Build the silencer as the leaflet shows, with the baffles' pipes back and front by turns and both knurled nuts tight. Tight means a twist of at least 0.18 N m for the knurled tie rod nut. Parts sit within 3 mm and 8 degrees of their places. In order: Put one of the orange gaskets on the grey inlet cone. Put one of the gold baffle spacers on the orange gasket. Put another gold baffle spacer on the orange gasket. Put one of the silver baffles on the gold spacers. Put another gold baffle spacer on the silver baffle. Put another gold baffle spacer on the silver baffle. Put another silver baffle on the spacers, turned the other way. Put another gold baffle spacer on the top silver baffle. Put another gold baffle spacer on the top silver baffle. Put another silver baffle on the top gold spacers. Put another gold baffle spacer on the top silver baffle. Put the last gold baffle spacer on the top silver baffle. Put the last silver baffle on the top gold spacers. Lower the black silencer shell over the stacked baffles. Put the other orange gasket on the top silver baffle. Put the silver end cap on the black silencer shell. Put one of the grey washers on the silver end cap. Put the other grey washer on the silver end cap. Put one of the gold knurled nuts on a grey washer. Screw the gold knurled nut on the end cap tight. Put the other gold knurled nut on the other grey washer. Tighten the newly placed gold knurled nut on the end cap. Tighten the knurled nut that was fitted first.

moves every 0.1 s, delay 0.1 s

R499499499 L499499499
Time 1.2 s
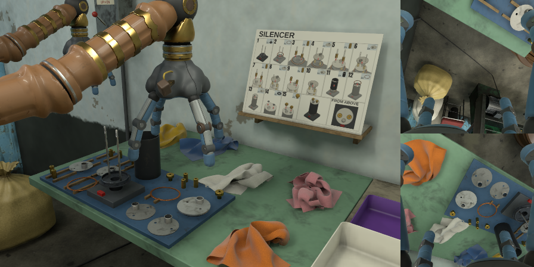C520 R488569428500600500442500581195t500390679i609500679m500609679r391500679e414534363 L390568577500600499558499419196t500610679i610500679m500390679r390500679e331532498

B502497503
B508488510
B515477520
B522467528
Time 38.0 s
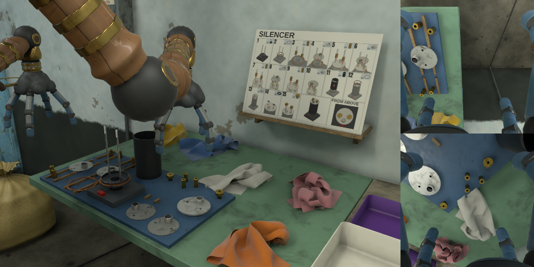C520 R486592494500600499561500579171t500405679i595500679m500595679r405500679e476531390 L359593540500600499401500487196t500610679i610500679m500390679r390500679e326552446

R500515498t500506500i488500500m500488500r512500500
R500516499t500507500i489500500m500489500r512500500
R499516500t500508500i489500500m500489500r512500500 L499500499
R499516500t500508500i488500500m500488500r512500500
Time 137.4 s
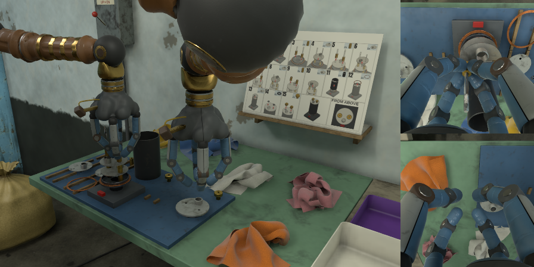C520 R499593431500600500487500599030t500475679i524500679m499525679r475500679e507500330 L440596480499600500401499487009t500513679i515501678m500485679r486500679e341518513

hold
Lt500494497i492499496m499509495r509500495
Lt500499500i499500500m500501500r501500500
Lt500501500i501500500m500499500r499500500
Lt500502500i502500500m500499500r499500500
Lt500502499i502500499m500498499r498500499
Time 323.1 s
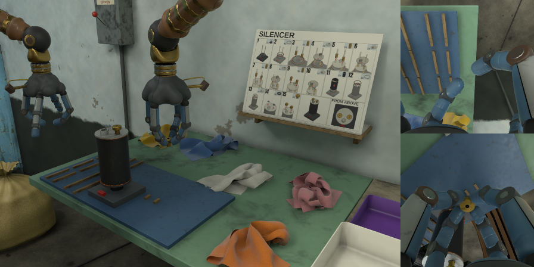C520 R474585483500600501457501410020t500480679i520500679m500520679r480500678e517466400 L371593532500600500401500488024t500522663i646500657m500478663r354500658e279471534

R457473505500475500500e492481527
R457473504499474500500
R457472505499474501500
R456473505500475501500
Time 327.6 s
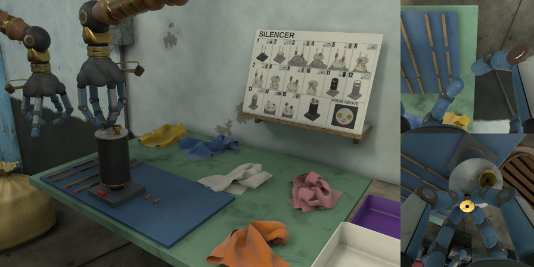C520 R431575489500600500418500442020t500480678i520500678m500520678r480500678e504476420 L371593532500600500401500488024t500522663i646500657m500478663r354500658e279471534

R500500498500551500500
R500499498500551499500
R500499498500550499500e493525491
R500500499500550500500
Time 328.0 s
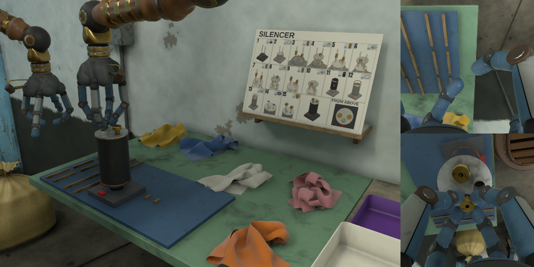C520 R431575488500600500401500516020t500480678i520500678m500520678r480500678e502487414 L371593532500600500401500488024t500522663i646500657m500478663r354500658e279471534

R500499499500551500500e491525490
R500499498500552500500
R500500498501552499500
R500499498501553499500e485528489
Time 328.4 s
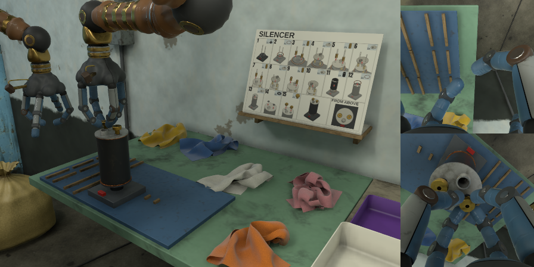C520 R431575488500600500440500580020t500480678i520500678m500520678r480500678e499498409 L371593532500600500401500487024t500522663i646500657m500478663r354500658e279471534

R500499498500553500500
R500500499500553500500e482528490
R500499499500553500500
R500499499500554500500
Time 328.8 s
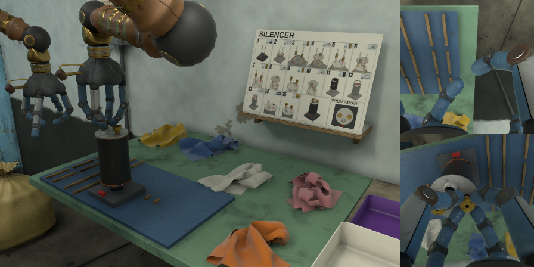C520 R431575488500600500517500599020t500480678i520500678m500520678r480500678e491511404 L371593532500600500401500488024t500522663i646500657m500478663r354500658e279471534

R500499499501555499500e475528490
R500499498501555499500
R500499499500555499500e471526492
R500499499500556500500i486500493r514499492e470524494
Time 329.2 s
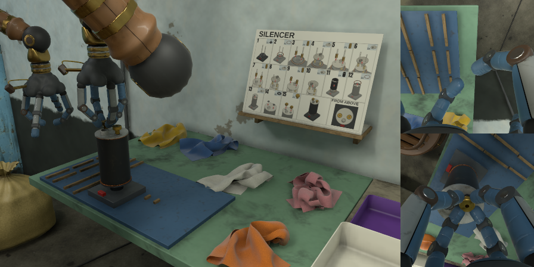C520 R431575488500600499584500554020t500480679i520499678m500520678r480500678e480525398 L371593532500600500401500488024t500522663i646500657m500478663r354500658e279471534

R500500499501556499500
R500500499501555499500e468520495
R500499499500551499500
R500500499500532499500
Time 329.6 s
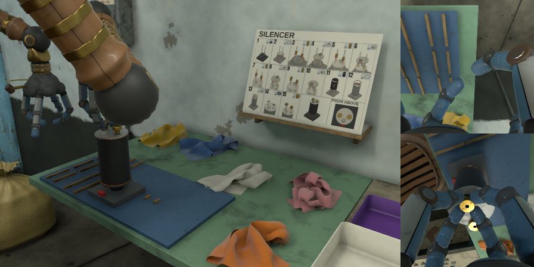C520 R431575489499600499598501483020t500480679i520500678m500520678r480500678e466535395 L371593532500600500401500488024t500522663i646500657m500478663r354500658e279471534

R501500499501511499500
hold
hold
R500500499500500500500t500508496i490500495m500490495r511499494
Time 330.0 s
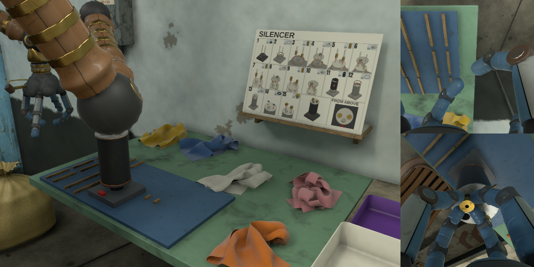C520 R431575489500600500584500446020t500480679i520500678m500520678r480500678e460538394 L371593532500600500401500488024t500522663i646500657m500478663r354500658e280471534

Rt500503499i497500499m500497499r504500499
Rt500499500i501500500m500501500r499500500
Rt500499500i501500500m500501500r499500500
Rt500498499i502500499m500502499r498500499
Rt500499500i501500500
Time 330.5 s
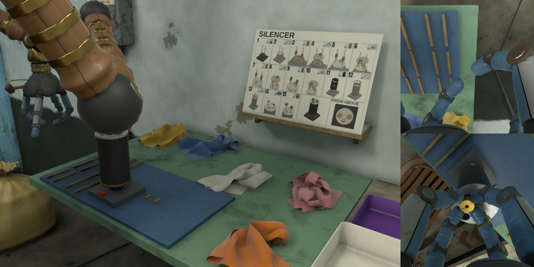C520 R431575489500600499584500446024t500478679i521500679m499521679r478500679e460538394 L371593532500600500401500488024t500522663i646500657m500478663r354500658e280471534

R501499498t500499500i501500500
R500495498
R500491498500496500500
R500489498500476500500e520487508
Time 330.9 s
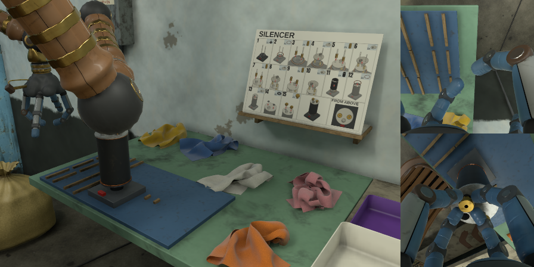C520 R431575489500600500584500446026t500477679i522500678m499523678r477500678e460538394 L371593532500600500401500487024t500522663i646500657m500478663r354500658e280471534

R501489498500455500500m500500501e533479510
R502493498500446500500i501500500m501501501r500500501e536476510
R500498499500444501500e534475510
R500500499500444501500t500499500
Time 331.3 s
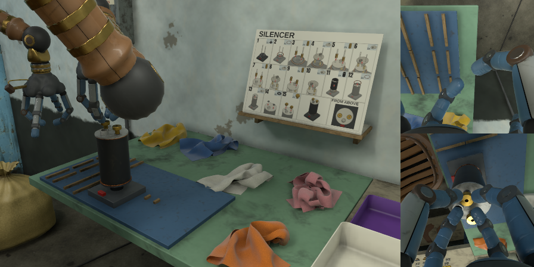C520 R431571489501600500600499499027t500477679i523500678m500523679r477500678e472531397 L371593532500600500401500487024t500522663i646500657m500478663r354500658e279471534

R500499498499444500500e531471511
R499499498499444501500
R500499499500444501500e527469512
R500499499500446501500r499500500
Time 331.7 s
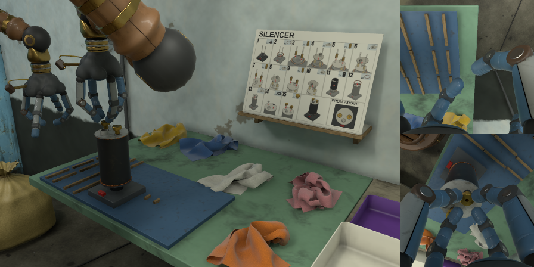C520 R431571488501600499567500574028t500476679i523500678m500523679r477500679e485519401 L371593532500600500401500487024t500522663i646500657m500478663r354500658e279471534

R501499498500447501500e522469513
R500499498499447501500
R500498498500447500500
R500498498500447500500e515469513
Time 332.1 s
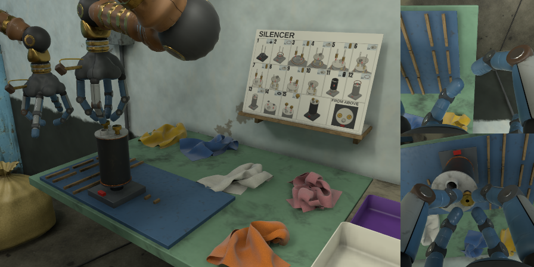C520 R431571488501600500491500600028t500476679i523500678m500523679r476500679e495506406 L371593532500600500401500488024t500522663i646500657m500478663r354500658e279471534

R500499498499447501500
R501499499499448501500
R500499499500449501500e510473512
R501499499500450500500
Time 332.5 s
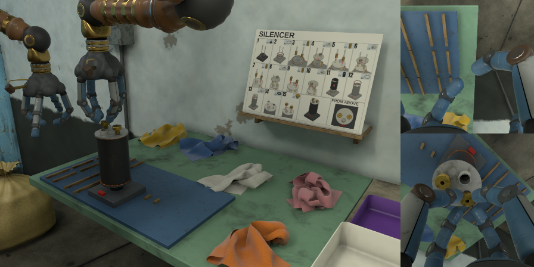C520 R431571488501600500422501563028t500476679i523500678m500523679r476500679e500493411 L371593532500600500401500488024t500522663i646500657m500478663r354500658e279471534

R501499498500450500500
R500499498500449501500e505475511
R500499498500449501500
R500498498500450500500
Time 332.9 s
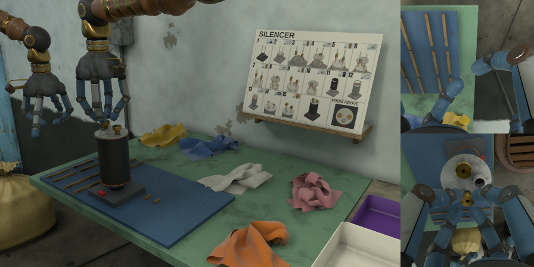C520 R431571488500600500400500490028t500476679i523500678m500523679r476500679e504482416 L371593532500600500401500487024t500522663i646500657m500478663r354500658e279471534

R500499498500450500500e502477511
R500499498500450500500
R501499499500450500500
R501499498500451501500e500480509
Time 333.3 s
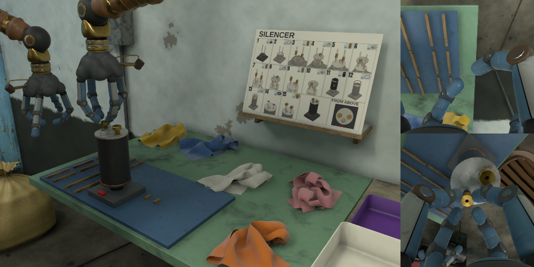C520 R431571489500600500435500424028t500476679i523500678m500523679r476500679e505472421 L371593532500600500401500488024t500522663i646500657m500478663r354500658e279471534

R501498499500452501500
R500499498500452500500
R500499498500452500500
R500499498500452500500e498484508
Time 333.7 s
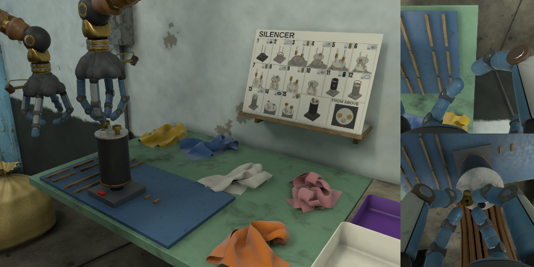C520 R431571489500600500494500400028t500476679i523500678m500523679r476500679e505463425 L371593532500600500401500487024t500522663i646500657m500478663r354500658e279471534

R500499498500455501500
R500499498500472501500
hold
R501499498500499500500
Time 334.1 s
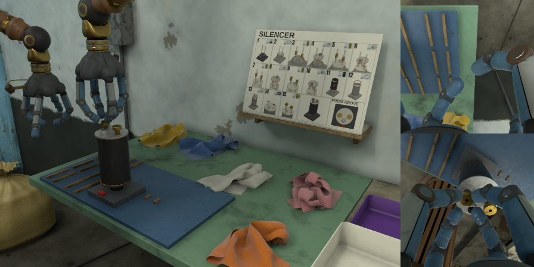C520 R431571488500600500558500419028t500476679i523500678m500523679r476500679e504457427 L371593532500600500401500488024t500522663i646500657m500478663r354500658e279471534

hold
R500501499t500503500i498500501m500498500r503500500
R500506499t500505500i496500501m500495500r505500500e497503503
R500510499500504500500e498504502
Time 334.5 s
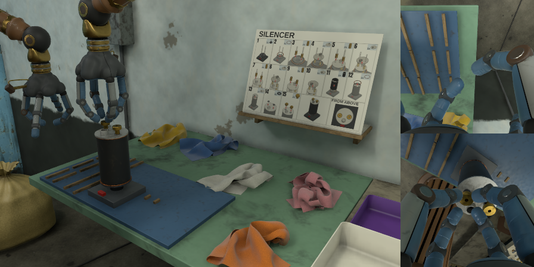C520 R431571489499600499561500421027t500477679i523500679m500523679r476500679e504458427 L371593532500600500401500488024t500522663i646500657m500478663r354500658e279471534

R500507499501521500500t500506497i490500495m500490495r510500495
R501503498501539500500t500507496i489500494m500489494r511500494
R501502498500547500500t500504498i493500496m499492496r508499496
R500501498500549500500m499494497r506499497e500520493
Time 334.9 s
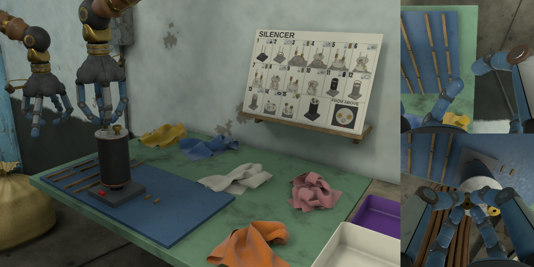C520 R431574489499600500535500406018t500481678i519500678m501519678r481500678e504462426 L370593532500600500401500487024t500522663i646500657m500478663r354500658e279471534

R500502498500549500500
R500502499500549500500
R500502499500549500500e498522492
R500502499500550499500
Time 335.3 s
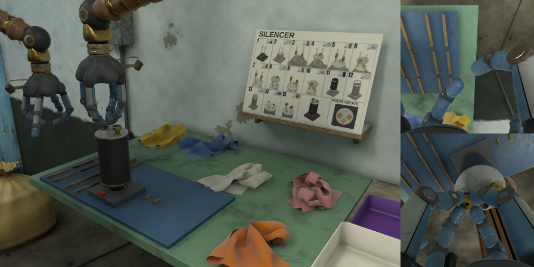C520 R431574489499600500463500407018t500481678i519500678m501519678r481500678e505470422 L371593532500600500401500488024t500522663i646500657m500478663r354500658e279471534

R500502499500551500500
R500502499500551500500e496525490
R500502498500551500500
R500502498500552500500
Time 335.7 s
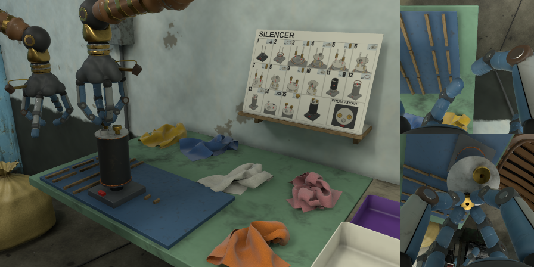C520 R431574489499600501414500450018t500481678i520500678m501519678r481500678e504480418 L371593532500600500401500488024t500522663i646500657m500478663r354500658e279471534

R500502498500552500500e493526490
R500502499500551499500
R500502498500551500500
R500502498500552500500e489528488
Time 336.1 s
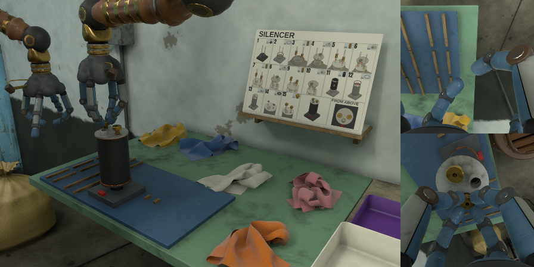C520 R431574488500600500406500533018t500481678i519500678m501519678r481500678e501491413 L371593532500600500401500487024t500522663i646500657m500478663r354500658e279471534

R500502499500553500500
R500502499500553500500
R500502499500553499500e484530489
R500502499500554499500
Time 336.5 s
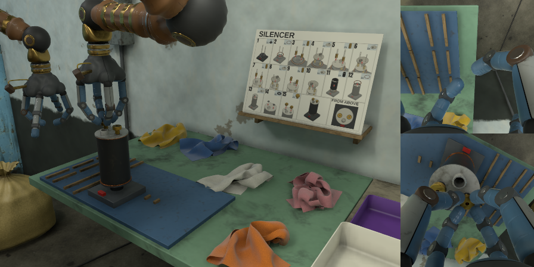C520 R431574488500600500449500586018t500481678i519500678m501519678r481500678e496503407 L371593532500600500401500487024t500522663i646500657m500478663r354500658e279471534

R500502499501555500500e479531489
R500502499501556500500
R500502499500557499500e473530490
R500502499500557499500
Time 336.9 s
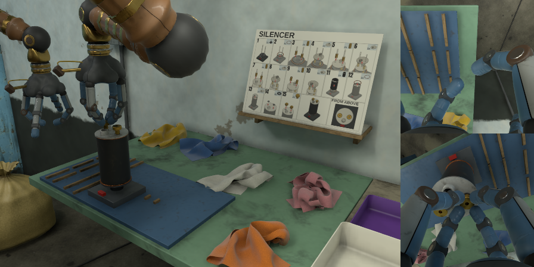C520 R431574489500600500537500593018t500481678i519500678m500518678r481500678e487517402 L371593532500600500401500488024t500522663i646500657m500478663r354500658e279471534

R500502499501556499500e470528491
R500502499501556500500i495502498m499495498
R500502499500556500500e468525493
R500502499500557499500
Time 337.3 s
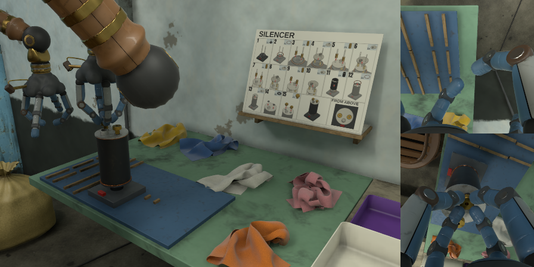C520 R431574489499600499594501534018t500481678i519500678m500518678r481499678e474529397 L371593532500600500401500488024t500522663i646500657m500478663r354500658e279471534

R500503499500557499500e467520495
R500501498501551499500
R500497498501530499500t500504498i496500498e488505500
R500493498500505499500i496499498
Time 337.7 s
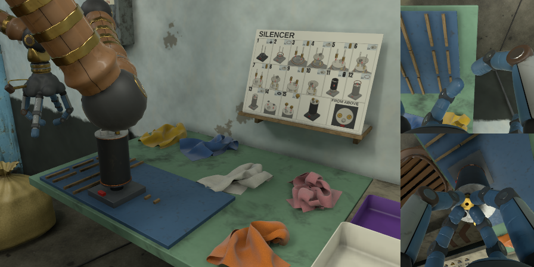C520 R431574489499600499589501454018t500481678i519501678m499519678r481500678e461538395 L371593532500600500401500487024t500522663i646500657m500478663r354500658e279471534

R501493498500476499500m500494497r504499498e521487507
R500495498500454500500i497499499r503501499e531481507
R501497498500446500500t500501500i496500498m501497499r503501499e535477508
R500498498500444501500t500495502i505500502m500506503r494501503
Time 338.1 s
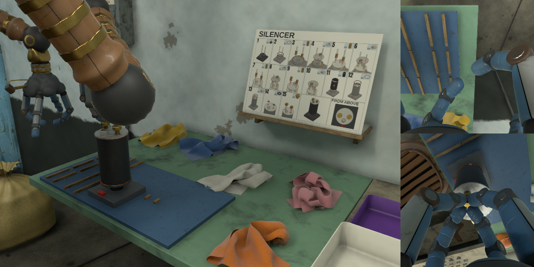C520 R431572489500600499595500470009t500485676i515500676m499513676r486499676e468533397 L371593532500600500401500487024t500522663i646500657m500478663r354500658e280471534

R501499499500444501500t500499501i501500500m500501501r498500501e533473510
R501499499500444501500t500497502i505500503m500505503r495500503
R501499499500444501500m500503502e530469511
R501499499500445501500
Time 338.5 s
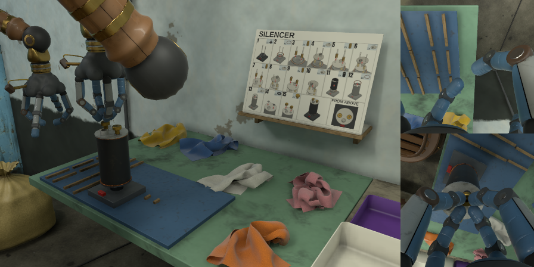C520 R431571489501600500580500560013t500483678i516500677m500516677r484500677e482522400 L371593532500600500401500487024t500522663i646500657m500478663r354500658e279471534

R501499498500446500500e525469512
R500499498500447500500
R500498498499447501500
R500499498499447501500e517470513
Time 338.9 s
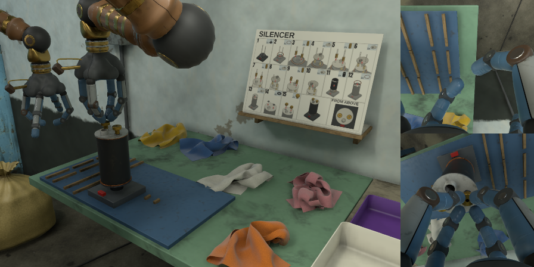C520 R431571489502600500509499600017t500482679i518500679m500518679r482500678e493509405 L371593532500600500401500488024t500522663i646500657m500478663r354500658e279471534

R500499499500448501500
R500499499500449501500
R500499498500450500500e511471513
R500499498500450500500
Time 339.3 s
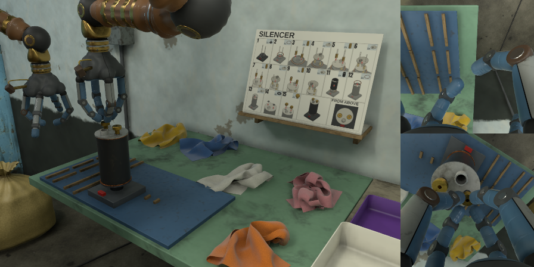C520 R431571489501600500435500576017t500482679i518500679m500518679r482500678e499497410 L371593532500600500401500487024t500522663i646500657m500478663r354500658e279471534

R500498499500449500500
R501499499500449500500
R501499499500450500500e506474512
R500499498499450501500
